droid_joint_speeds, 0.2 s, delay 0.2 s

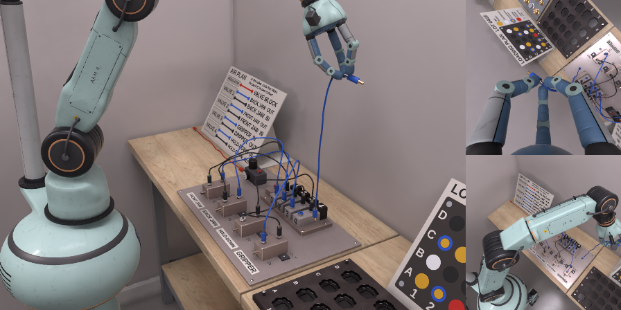R joints 34 18 63 -17 74 -125, 456 -392 490, 11 -47 -88, -3 88 -47, 8, tips 0 -16 147, 9 5 148, -9 5 147. Torso joints 318. Camera -279 -1015 755, 53 73 -44, 81 -59 -2

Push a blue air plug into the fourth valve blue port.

[0.00, 0.00, 0.00, 0.00, 0.00, 0.00, 0.96, 0.000, 0.000, 0.000, 0.000, 0.000, 0.000, 0.000, 0.000, 0.000, 0.000]
